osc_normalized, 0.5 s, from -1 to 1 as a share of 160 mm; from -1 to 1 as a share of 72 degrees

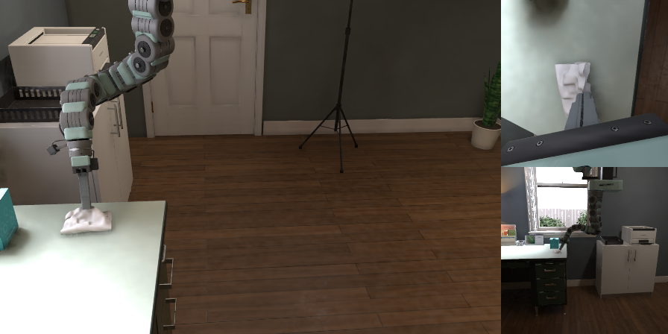R 501 -176 792, 46 9 -88, -86 -22 -47, 1. Base. Camera 1656 231 1565, -87 6 -49, 5 100 2

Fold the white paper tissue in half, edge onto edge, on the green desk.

[-0.020, -0.012, -0.013, -0.021, -0.004, 0.048, 1.00, 0.000, 0.000, 0.000]
